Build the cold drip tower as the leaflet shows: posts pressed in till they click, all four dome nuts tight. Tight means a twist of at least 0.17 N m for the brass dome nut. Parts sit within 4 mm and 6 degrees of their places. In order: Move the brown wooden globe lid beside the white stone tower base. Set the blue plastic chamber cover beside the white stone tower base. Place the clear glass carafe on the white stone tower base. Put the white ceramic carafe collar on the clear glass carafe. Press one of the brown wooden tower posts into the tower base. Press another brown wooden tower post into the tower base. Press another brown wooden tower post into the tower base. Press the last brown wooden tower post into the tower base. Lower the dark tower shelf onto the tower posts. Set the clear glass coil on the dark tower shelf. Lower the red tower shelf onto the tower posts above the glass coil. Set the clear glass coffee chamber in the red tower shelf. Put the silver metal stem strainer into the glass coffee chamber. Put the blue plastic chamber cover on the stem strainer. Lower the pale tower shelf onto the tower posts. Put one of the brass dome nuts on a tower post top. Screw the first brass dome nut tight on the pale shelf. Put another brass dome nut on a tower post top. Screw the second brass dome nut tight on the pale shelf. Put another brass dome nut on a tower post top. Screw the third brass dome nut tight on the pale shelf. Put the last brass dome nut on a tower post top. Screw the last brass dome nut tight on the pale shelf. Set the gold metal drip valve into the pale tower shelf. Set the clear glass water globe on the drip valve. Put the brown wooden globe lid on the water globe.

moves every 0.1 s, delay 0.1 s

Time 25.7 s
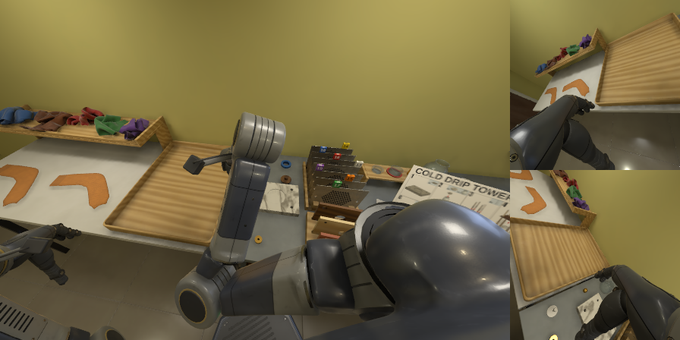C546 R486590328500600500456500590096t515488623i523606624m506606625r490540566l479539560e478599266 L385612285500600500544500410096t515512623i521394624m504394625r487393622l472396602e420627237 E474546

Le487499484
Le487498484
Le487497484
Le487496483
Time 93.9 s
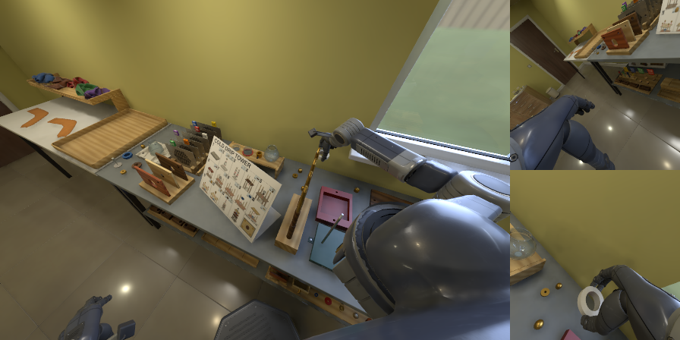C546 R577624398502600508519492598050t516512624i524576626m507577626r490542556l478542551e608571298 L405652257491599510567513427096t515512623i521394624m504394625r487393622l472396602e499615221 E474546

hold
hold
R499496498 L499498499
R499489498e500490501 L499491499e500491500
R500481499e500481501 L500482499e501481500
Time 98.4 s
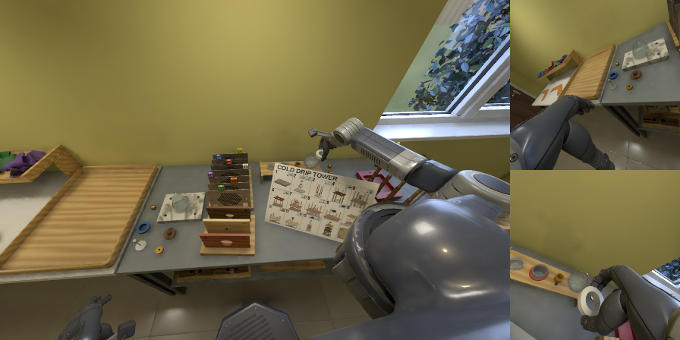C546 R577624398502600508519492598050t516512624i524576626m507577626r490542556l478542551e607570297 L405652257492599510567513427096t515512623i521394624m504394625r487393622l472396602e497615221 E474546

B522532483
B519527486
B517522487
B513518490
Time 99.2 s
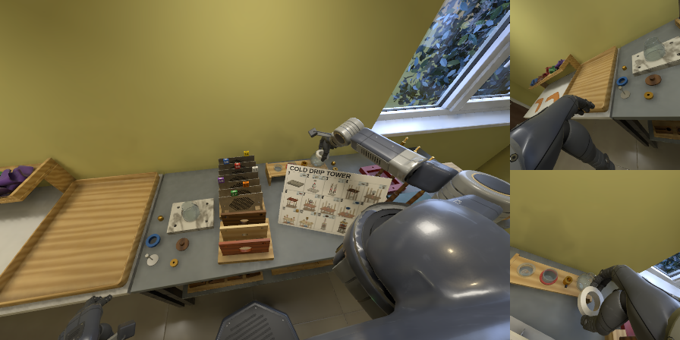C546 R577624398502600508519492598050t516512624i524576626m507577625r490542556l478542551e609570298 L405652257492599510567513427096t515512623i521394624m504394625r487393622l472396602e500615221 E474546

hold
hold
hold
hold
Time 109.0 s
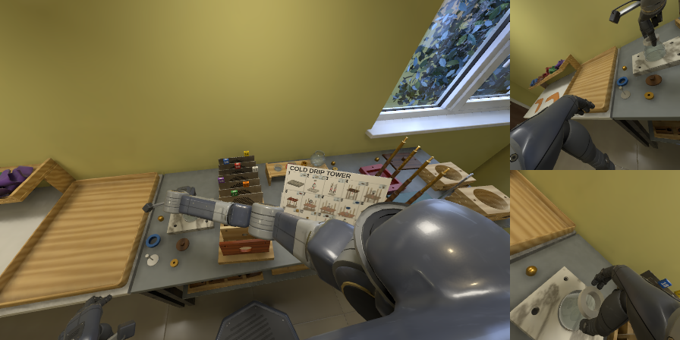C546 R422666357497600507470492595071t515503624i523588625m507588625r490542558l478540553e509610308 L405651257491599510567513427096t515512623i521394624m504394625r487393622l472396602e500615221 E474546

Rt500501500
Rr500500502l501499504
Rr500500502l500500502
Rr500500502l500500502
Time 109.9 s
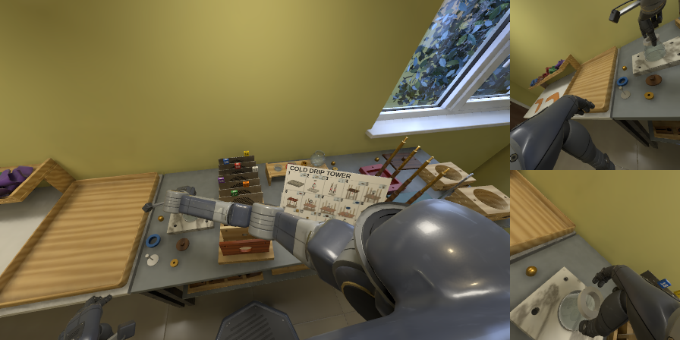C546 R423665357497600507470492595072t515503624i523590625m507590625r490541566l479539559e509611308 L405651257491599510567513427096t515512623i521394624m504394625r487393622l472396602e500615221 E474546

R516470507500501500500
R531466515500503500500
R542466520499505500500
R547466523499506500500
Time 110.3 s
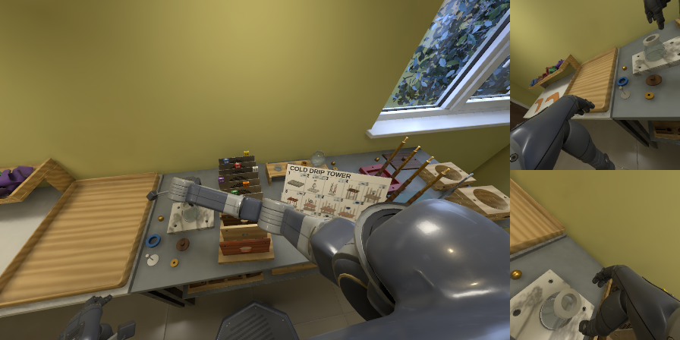C546 R434651363497600507474492596072t515503624i523590625m507590625r490541566l479539559e519612312 L405651257492599510567513427096t515512623i521394624m504394625r487393622l472396602e500615221 E474546

R549466523499507500500
R549467523499507499500
R548467524499507499500e523496510
R548466524499507500500e523494511
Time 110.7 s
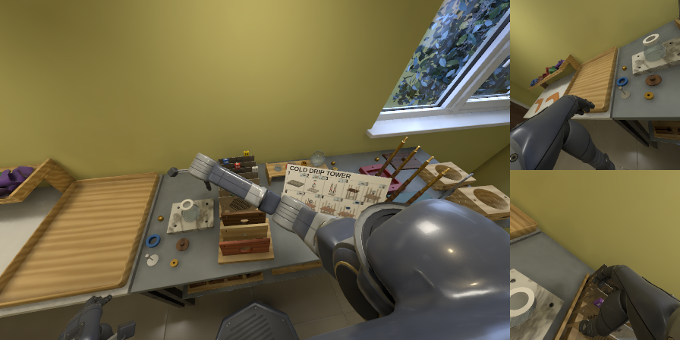C546 R456636374497600506484493599072t515503624i523590625m507590625r490541566l479539559e530613316 L405651257491599510567513427096t515512623i521394624m504394625r487393622l472396602e500615221 E474546

R549466524499507500500e521493510
R549466523499507499500e519492510
R548466523500506499500e518489511
R547467523500506500500
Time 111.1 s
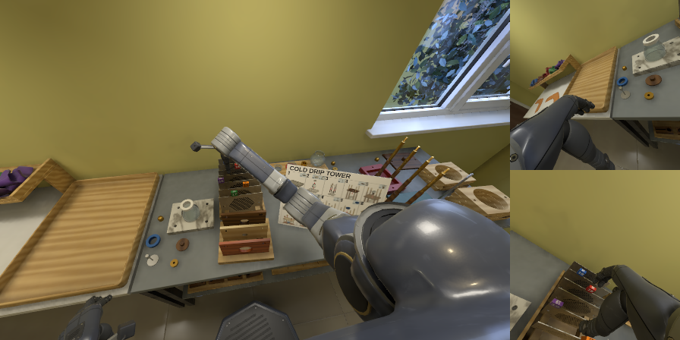C546 R477621385498600506494494600072t515503624i523590625m507590625r490541566l479539559e539609320 L405651257491599510567513427096t515512623i521394624m504394625r487393622l472396602e500615221 E474546

R548466524499507500500
R548466523499507499500
R548466523500507499500
R548467523500507500500e517479513
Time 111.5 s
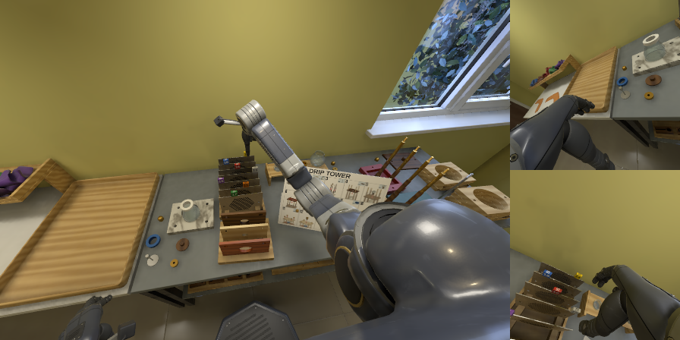C546 R499607396499600505505495600072t515503624i523590625m507590625r490541566l479539559e546603325 L405652257491599510567513427096t515512623i521394624m504394625r487393622l472396602e500615221 E474546

R548467522499507500500e518477513
R550467521500507500500e517476512
R551469519500506500500
R554473515500506500500
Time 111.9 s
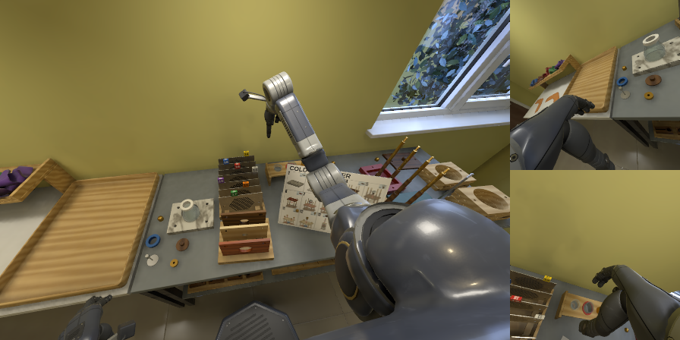C546 R521592406499600504515496599072t515503624i523590625m507590625r490541566l479539559e554592330 L405651257491599510567513427096t515512623i521394624m504394625r487393622l472396602e500615220 E474546

R557477511500507500500
R559482506500507499500
R560487501500507499500
R561492496500507500500e528495493
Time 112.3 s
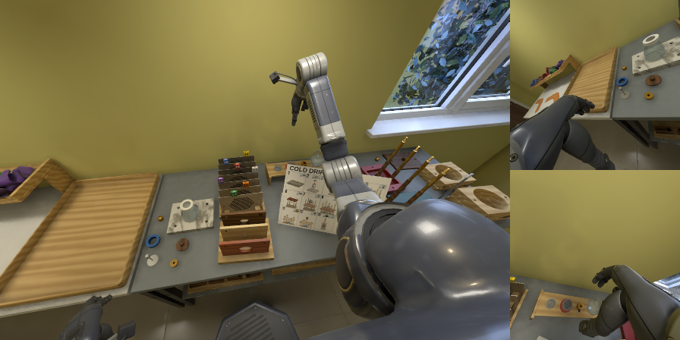C546 R547585409499600503525497597072t515503624i523590625m507590625r490541566l479539559e564587330 L405651257491599510567513427096t515512623i521394624m504394625r487393622l472396602e500615220 E474546

R562495492499506500500
R562497490499506500500
R561498489500507500500
R561499489500507499500
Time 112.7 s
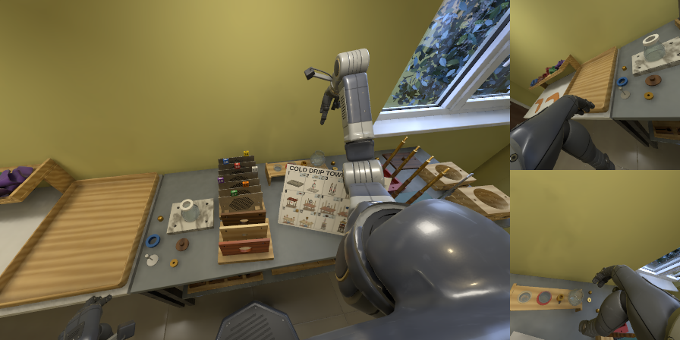C546 R575583406499600502535498594072t515503624i523590625m507590625r490541566l479539559e576586325 L405651257491599510567513427096t515512623i521394624m504394625r487393622l472396602e499615221 E474546

R561499489500507499500
R561499489500507500500
R562499489499507500500e522490488
R562499489499506499500e522487488
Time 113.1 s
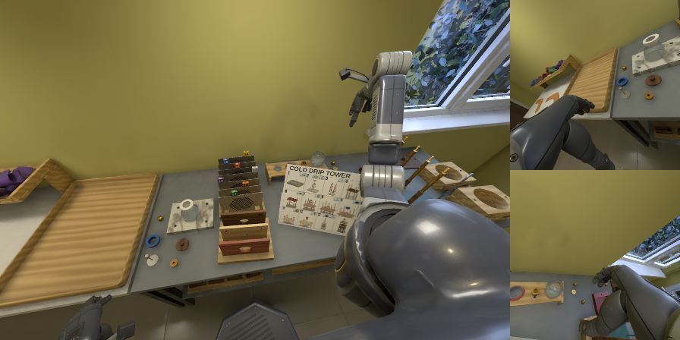C546 R603584402499600501545499590072t515503624i523590625m507590625r490541566l479539559e585584320 L405651257491599510567513427096t515512623i521394624m504394625r487393622l472396602e499615221 E474546

R561499489500506499500
R561499489500507500500
R561499489500507500500
R560499489500507499500
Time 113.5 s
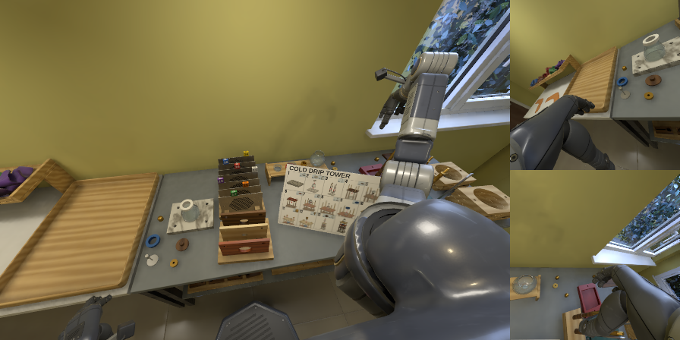C546 R631584398499600500553501585072t515503624i523590625m507590625r490541566l479539559e593576316 L404651257491599510567513427096t515512623i521394624m504394625r487393622l472396602e499615221 E474546

R556501489500506499500
R548505491500505499500
R535510493
R517516496501502499500
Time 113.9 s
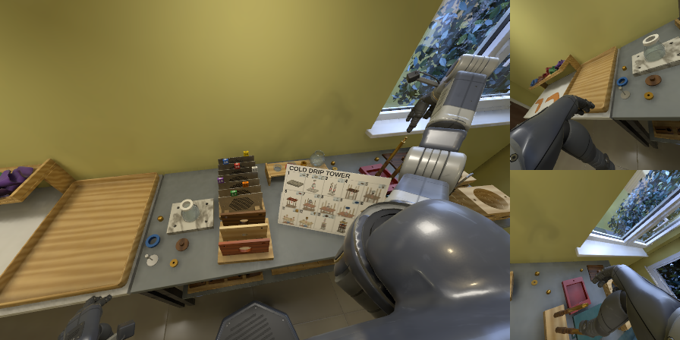C546 R652587394499600499559501581072t515503624i523590625m507590625r490541566l479539559e596565315 L404651257491599510567513427096t515512623i521394624m504394625r487393622l472396602e499615221 E474546

R505516498
R500509499
hold
hold
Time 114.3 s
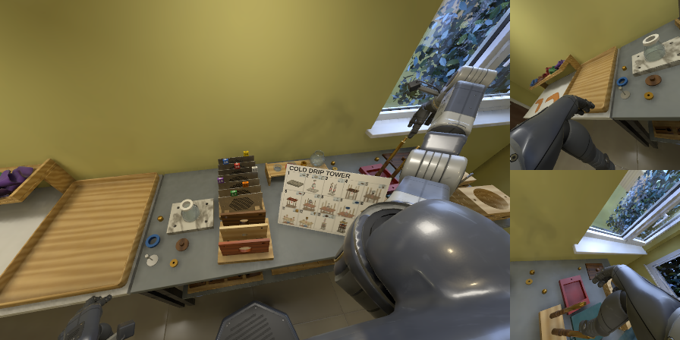C546 R654591394500600500560500580072t515503624i523590625m507590625r490541566l479539559e597568314 L404651257491599510567513427096t515512623i521394624m504394625r487393622l472396602e499615221 E474546

hold
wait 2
R498498498
hold
hold
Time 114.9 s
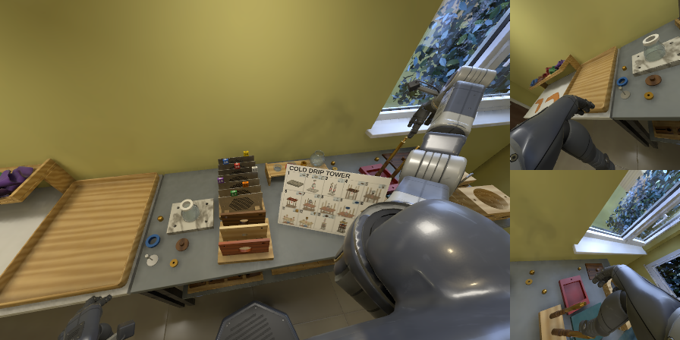C546 R653591394500600500560500580072t515503624i523590625m507590625r490541566l479539559e597569314 L404651257491599510567513427096t515512623i521394624m504394625r487393622l472396602e499615221 E474546

R499499498
hold
Rt500503500i500497500m500497500
R499504497t500511500i500489500m500488500
R499511496t500512500i500488500m500488500
R500522497t500511500i500489500m500488500
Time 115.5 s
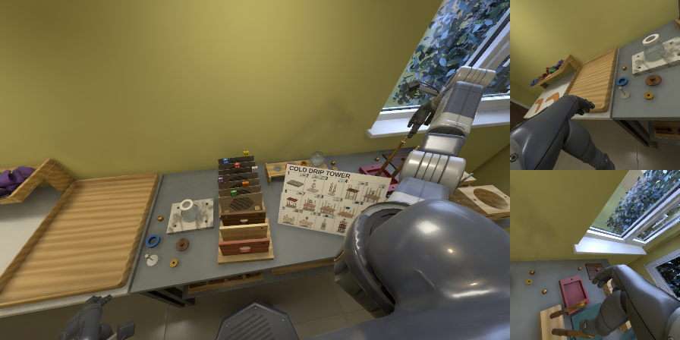C546 R653593394500600500560500580059t515510625i523583626m507583625r490541566l479539559e597571313 L404651257491599510567513427096t515512623i521394624m504394625r487393622l472396602e499615221 E474546

R500532498500499500500t500510500i500488500m500489500
R499537498t500509500i500495500m500495500
R499537498t500502500i500495500m500495500
R499531498t500503500
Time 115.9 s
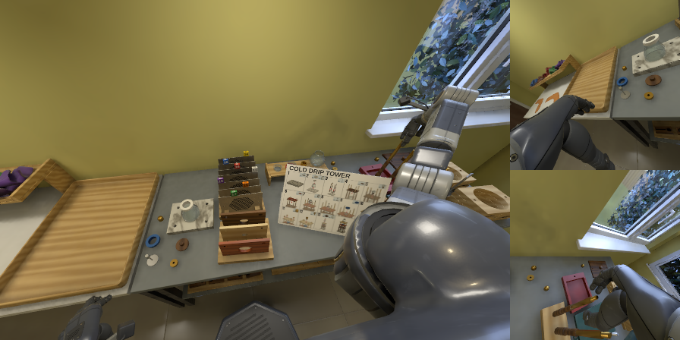C546 R653607394500600500559500581035t515522625i523572626m507572625r490541566l479539559e595581312 L404651257491599510567513427096t515512623i521394624m504394625r487393622l472396602e499615221 E474546

R499525498t500502499
R499518499t501511498i500494499m499495499r500500498l500500498
R499514498t500502500i500499500m499500500r500500501l501500500
R499509498i500501500m500501500l500500501
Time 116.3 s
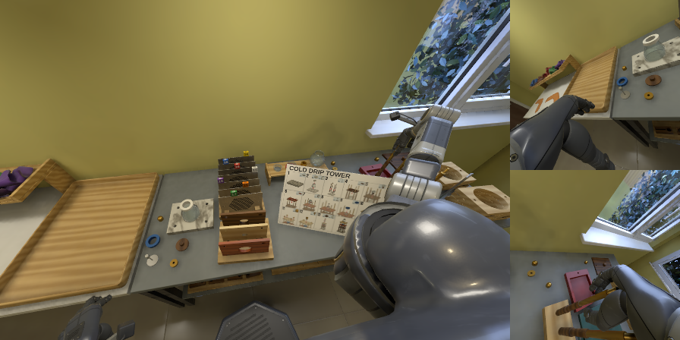C546 R653618394500600500559500581025t516527623i523567625m506567625r490541565l478539558e594585311 L404651257491599510567513427096t515512623i521394624m504394625r487393622l472396602e499615221 E474546

R500507498r500500501
hold
R499500499
hold
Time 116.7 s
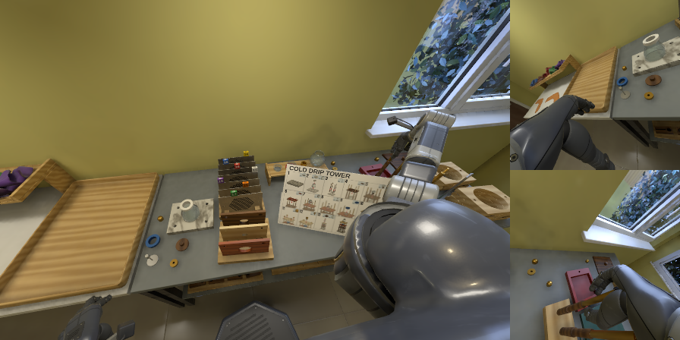C546 R653621394500600500559500581030t515525624i524569625m506569625r490541566l478539560e594586311 L404651257491599510567513427096t515512623i521394624m504394625r487393622l472396602e499615221 E474546

hold
Rt500504500i500497500m500497500
Rt500506500i500495500m500495500
Ri500495500
Rt500505500i500495500m500495500
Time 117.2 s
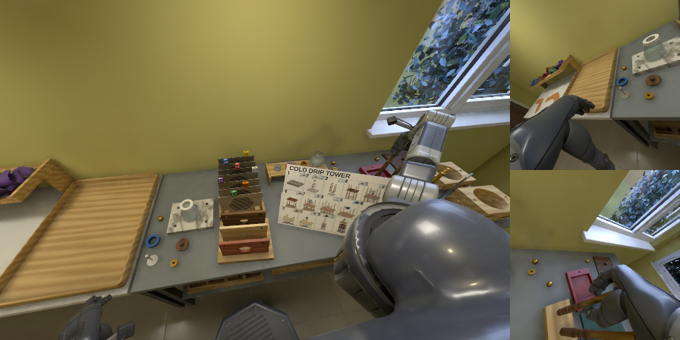C546 R653621394500600500559500581020t515530624i524565625m506565625r490541566l478539560e594586311 L404651257491599510567513427096t515512623i521394624m504394625r487393622l472396602e499615221 E474546

Rt500504500i500495500m500495500
Rt500504500i500495500m500495500
Rt500504500i500495500m500495500
Rt500505500i500494500m500495500
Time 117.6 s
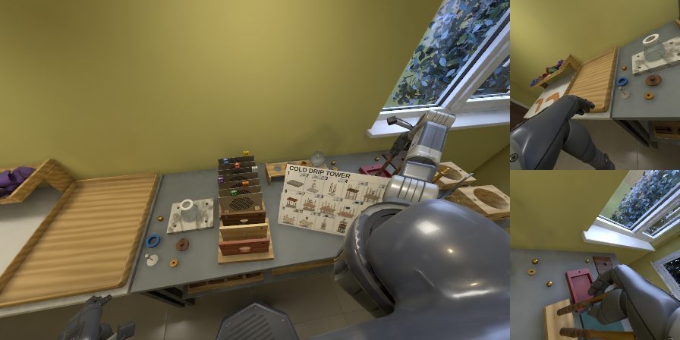C546 R653621394500600500559500581010t515534625i524559626m506559625r490541566l478539560e594586311 L404651257491599510567513427096t515512623i521394624m504394625r487393622l472396602e499615221 E474546

Rt500499500i500494500m500495500
Ri500494500m500499500
Rt500504499i500499499m500499499
Rt500511497i499498498m500498498r500500499l501500498
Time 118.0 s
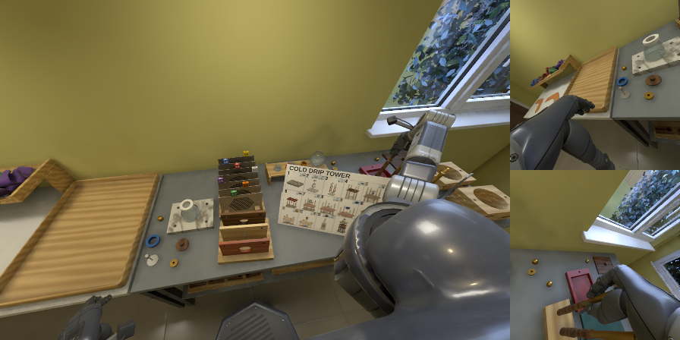C546 R653621394500600500559500581006t515533625i524553626m506556625r490541566l478539560e594586311 L404651257491599510567513427096t515512623i521394624m504394625r487393622l472396602e499615221 E474546

Rt500513496i499498498m500497498r500500497
Rt500508498l501500497
Rr500500497
Rr500500497l500500497
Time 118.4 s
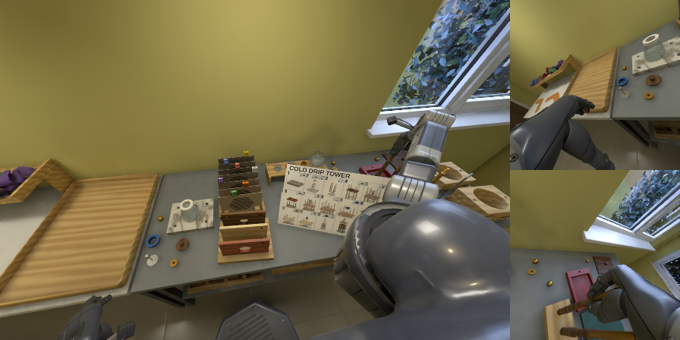C546 R653621394500600500559500581004t515536624i523553625m507557625r490540563l479539557e594586311 L404651257491599510567513427096t515512623i521394624m504394625r487393622l472396602e499615221 E474546

Rm499496499r500500497
R499497498
R499485498i500498500r500501497l500501498
R499469498
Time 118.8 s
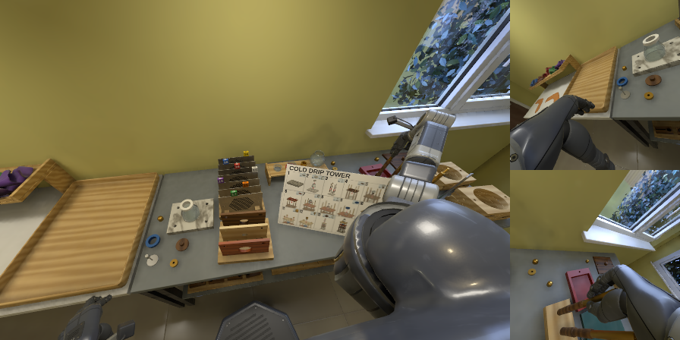C546 R653619394500600500559500581004t515536624i523553625m506557626r490541560l479540554e594586311 L404651257491599510567513427096t515512623i521394624m504394625r487393622l472396602e499615221 E474546

R496453498t500508497l500501498e507479502
R491443497500498500500t500509497m500495497r500501498
R483440496500495500500t500510497i499497499m500494497l500501498
R475441496500492500500t500509497
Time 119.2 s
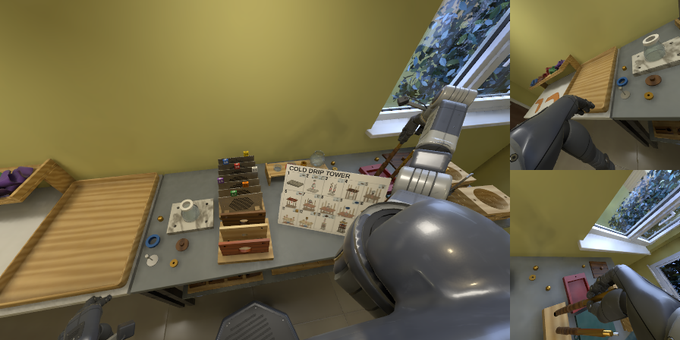C546 R649596393500600500556500583003t516537624i524552625m506557625r490542557l478541552e597577312 L404652257491599510567513427096t515512623i521394624m504394625r487393622l472396602e499615221 E474546

R470442496500491500500r499501499l500501499
R468442495500491500500
R467444495500491500500
R465445495499490501500
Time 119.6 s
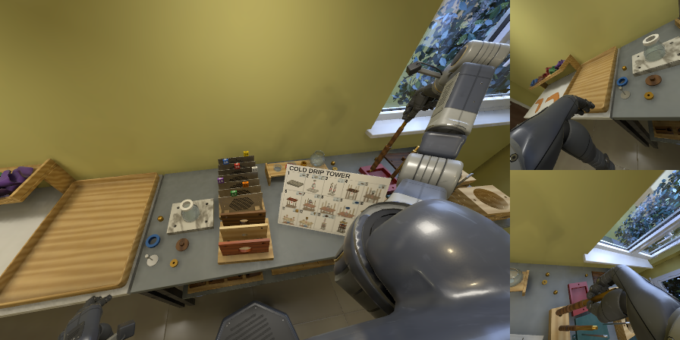C546 R636571392501600500545499590003t516537624i523552625m506557625r490543556l478542551e596568315 L404652257491599510567513427096t515512623i521394624m504394625r487393622l472396602e499615221 E474546

R459449494499490501500
R453456493500491500500
R447465492500491500500e493490507
R442473492500491501500
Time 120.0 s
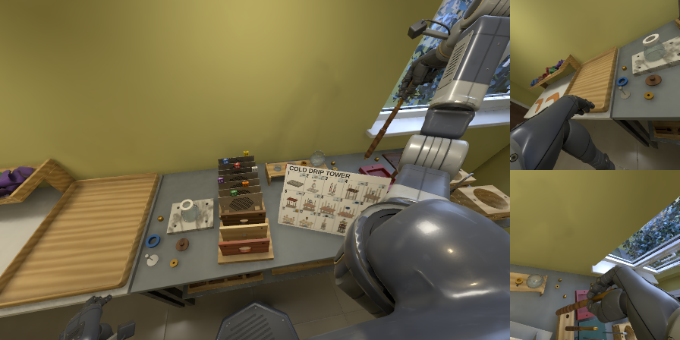C546 R616552389501600500531500595002t516537624i523552625m506557625r490543556l478542551e593560318 L404651257491599510567513427096t515512623i521394624m504394625r487393622l472396602e499615221 E474546

R439484492500491501500
R437491492500490501500
R436496492499490501500
R436498492499491501500e489504508
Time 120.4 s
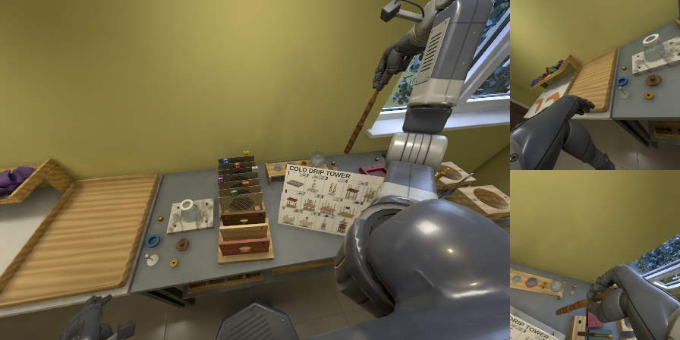C546 R588547386500600500517500599002t516537624i523552625m506557625r490543556l478542551e586563324 L405651257491599510567513427096t515512623i521394624m504394625r487393622l472396602e499615221 E474546

R436500492500491501500e499499501
R436500491500491501500e500496500
R436500491500491501500e495492504
R435499492500490501500e491490506
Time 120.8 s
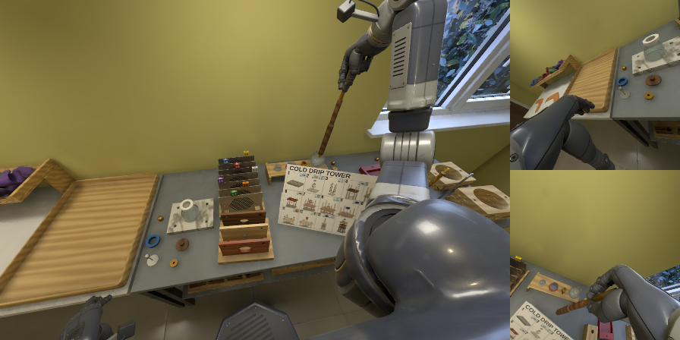C546 R560547383500600500503500600002t516537624i523552625m506557625r490543556l478542551e585561325 L405651257491599510567513427096t515512623i521394624m504394625r487393622l472396602e499615221 E474546

R434499492500490501500e492483505
R435499492500491501500e495476502
R436500492500491501500e489477505
R435500491500490501500e477486512
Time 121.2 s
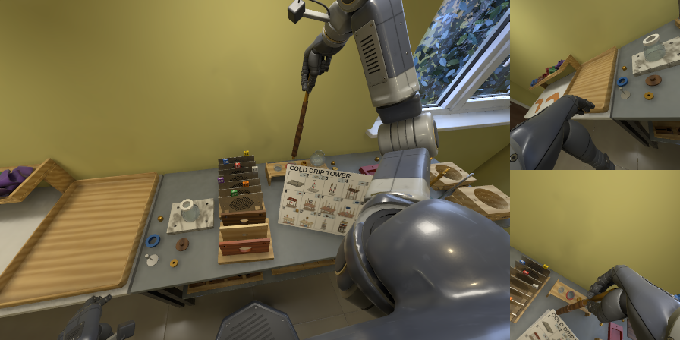C546 R532547380501600500489500599002t516537624i523552625m506557625r490543556l478542551e581552327 L405651257491599510567513427096t515512623i521394624m504394625r487393622l472396602e499615221 E474546

R435500491500490501500e468491516
R435499492500491501500e463492516
R436499492500491501500e465488512
R436498491500491501500e463487510
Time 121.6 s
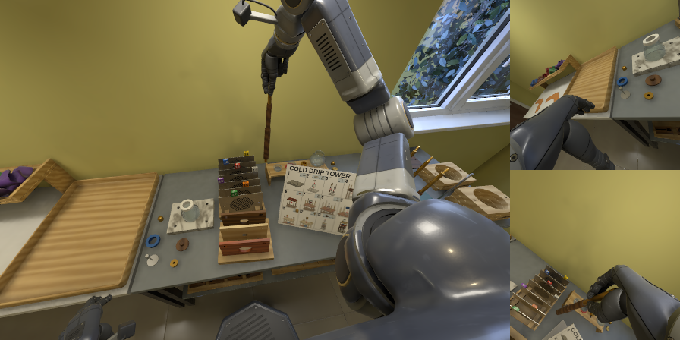C546 R504547377500600499474501597002t516537624i523552625m506557625r490543556l478542551e566547333 L405651257491599510567513427096t515512623i521394624m504394625r487393622l472396602e500615220 E474546

R437498491500491501500e459490509
R436499491501491501500t499508498i499498499m500493497e456492507
R436499491501491500500e454493504
R437499491500491500500e451493501
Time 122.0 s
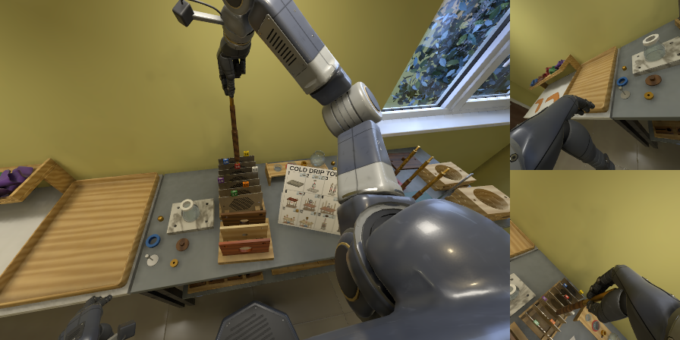C546 R475547373500600499461501592003t515537624i523552625m506557625r490543556l478542551e547543336 L405651257491599510567513427096t515512623i521394624m504394625r487393622l472396602e500615221 E474546

R437500492500491501500e452493497
R437502492501490501500e451496494
R438508491501490501500e450503492
R440516492501491501500e455506490
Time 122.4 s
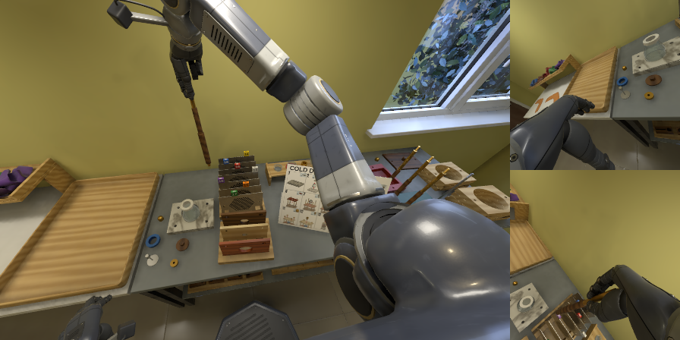C546 R447549370500600499448501585003t515537625i523552625m506557625r490543556l478542551e525541334 L405651257491599510567513427096t515512623i521394624m504394625r487393622l472396602e500615221 E474546

R445526493501491501500
R450535494501491500500
R457544494500491500500
R463550495500491501500
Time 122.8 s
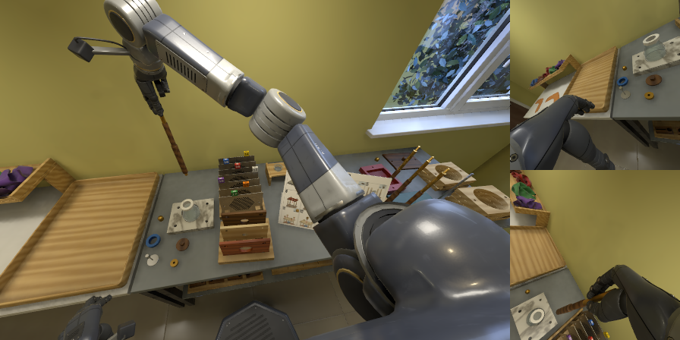C546 R425564367501600499436501577003t515537625i523552625m506557625r490543556l478542551e509547329 L405651257491599510567513427096t515512623i521394624m504394625r487393622l472396602e500615221 E474546

R468554496500491501500
R471556497501491501500
R472556497501491501500e485526493
R474554497500491501500e483521490
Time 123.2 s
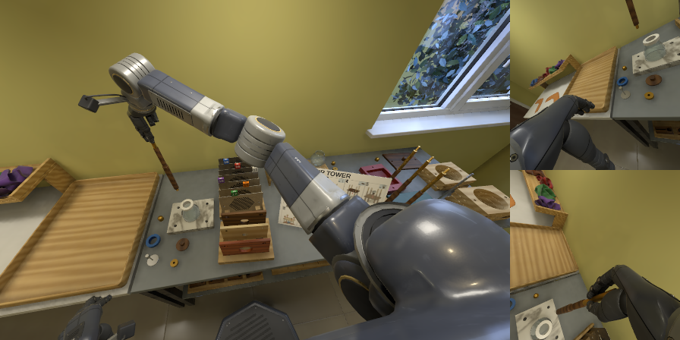C546 R410588366500600499426501567003t515537625i523552625m506557625r490543556l478542551e501559326 L405651257491599510567513427096t515512623i521394624m504394625r487393622l472396602e500615221 E474546

R478549497500493501500e485521488
R484544497501495501500t499509497i500499500e487519490
R492536499e493514494
R499526500e498512498
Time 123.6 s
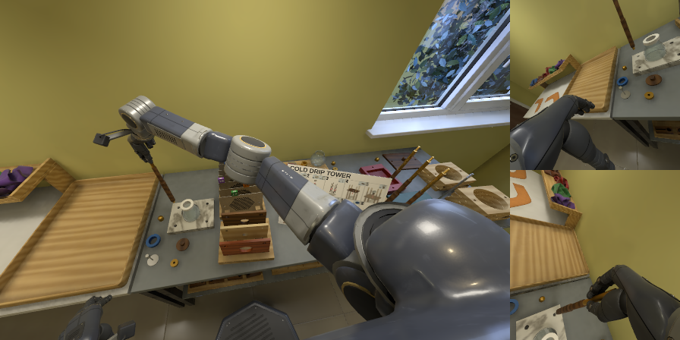C546 R402608365500600500421500561003t515537624i523552625m506557625r490543556l478542551e496567322 L405652257491599510567513427096t515512623i521394624m504394625r487393622l472396602e500615221 E474546

R501514499
hold
R502499499
hold
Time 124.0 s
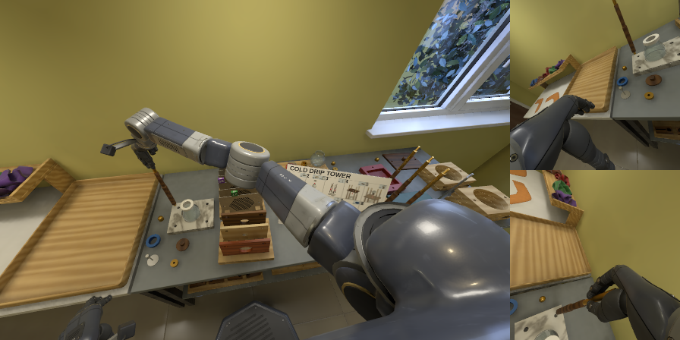C546 R402612365500600500421500561003t515537624i523552625m506557626r490543556l478542551e496569322 L405652257491599510567513427096t515512623i521394624m504394625r487393622l472396602e500615221 E474546

hold
R501499499
hold
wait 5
R502504500499500498500
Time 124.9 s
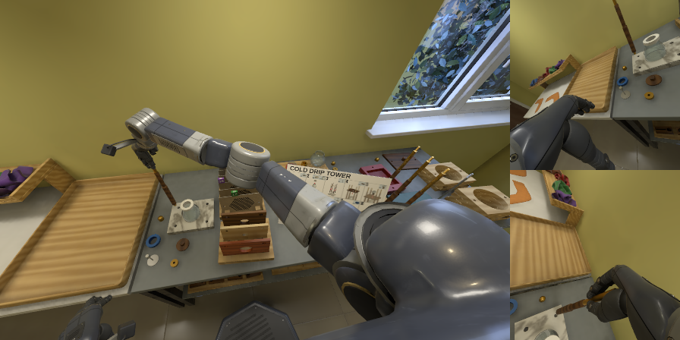C546 R402612365500600500421500561003t515537624i523552625m506557626r490543556l478542551e496569322 L405652257491599510567513427096t515512623i521394624m504394625r487393622l472396602e500615221 E474546

R503509501499500497500
R502510500
R502510499
R502508499
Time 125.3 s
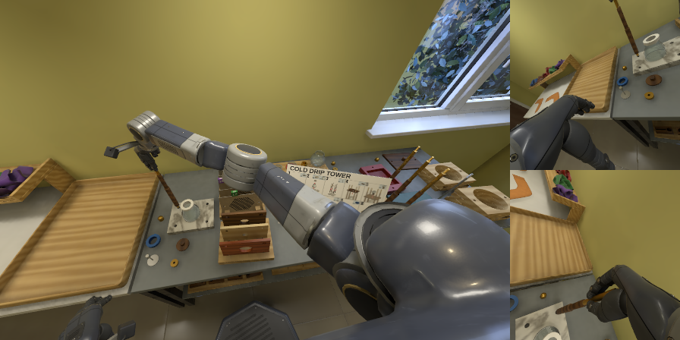C546 R403617365502600499421503561003t515537624i523552625m506557626r490543556l478542551e495570320 L405652257492599510567513427096t515512623i521394624m504394625r487393622l472396602e500615221 E474546

R502504500500500500500
R501501499
hold
hold
hold
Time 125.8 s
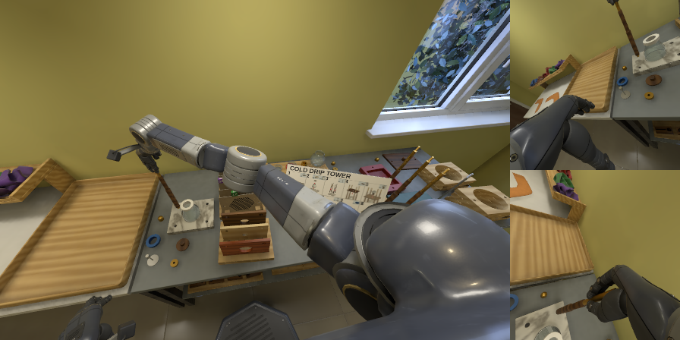C546 R403618366502600498421503561003t515537624i523552625m506557626r490543556l478542551e495571320 L405652257491599510567513427096t515512623i521394624m504394625r487393622l472396602e500615221 E474546

hold
hold
R503498499
R504498499
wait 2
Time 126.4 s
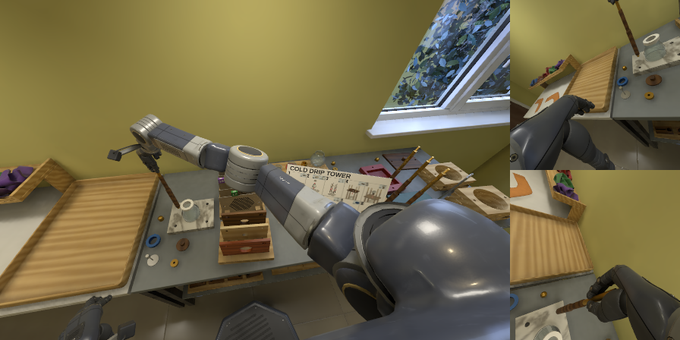C546 R403618366502600499421503561003t515537624i523552625m506557626r490543556l478542551e495571320 L405652257491599510567513427096t515512623i521394624m504394625r487393622l472396602e500615221 E474546

hold
R501503499
R501506499
R501506499
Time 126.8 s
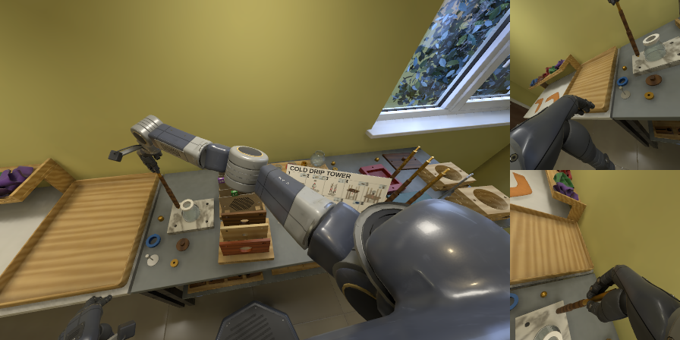C546 R403619366502600498421503561003t515537624i523552625m506557626r490543556l478542551e495572320 L405652257491599510567513427096t515512623i521394624m504394625r487393622l472396602e500615221 E474546

R501505499
R502504498m499492496
R502503498
R502504499
